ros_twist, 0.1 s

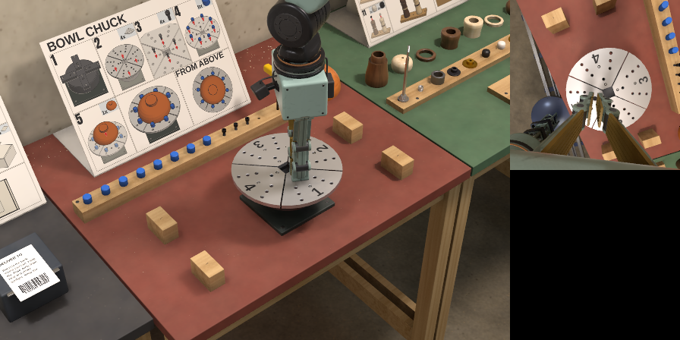R 539 340 120, 0 -1 -100, 94 -34 0, 8. Camera -531 977 1192, 67 -34 -65, -47 -88 -3

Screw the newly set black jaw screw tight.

twist: {linear: {x: 0.000, y: 0.001, z: 0.000}, angular: {x: -0.01, y: -0.03, z: -1.02}}
gripper: {position: 0.008}
